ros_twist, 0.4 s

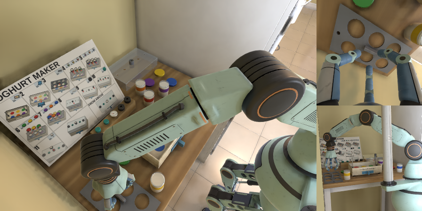R 409 470 892, 0 -1 -100, -100 1 0, 43, tips 0 -30 146, 25 15 147, -26 15 147. Base. Camera 221 545 1527, 34 -53 -78, -81 -59 4

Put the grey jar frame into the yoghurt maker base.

twist: {linear: {x: 0.001, y: 0.002, z: -0.022}, angular: {x: 0.00, y: -0.01, z: 0.05}}
gripper: {position: 0.044}
thumb: {thumb_x: 0.000, thumb_y: 0.000, thumb_z: 0.000}
index: {index_x: 0.000, index_y: 0.000, index_z: 0.000}
middle: {middle_x: 0.000, middle_y: 0.000, middle_z: 0.000}
cmd_vel: {linear: {x: 0.000, y: 0.000}, angular: {z: 0.000}}
